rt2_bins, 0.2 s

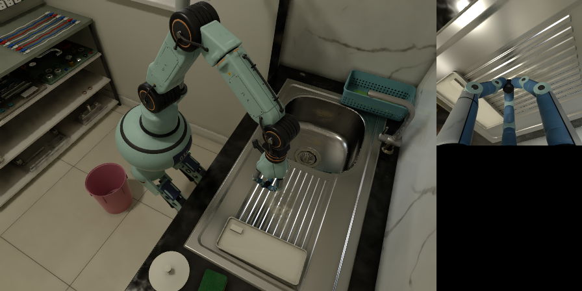R 451 -110 919, 0 0 -100, 87 50 -1, 9, tips 0 -14 146, 11 6 146, -10 6 146. Base. Camera 548 -624 1714, -31 56 -77, 88 47 -1

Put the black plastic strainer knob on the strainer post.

0 133 163 127 128 128 128 255 128 128 128 128 128 128 128 128 128 128 128 128
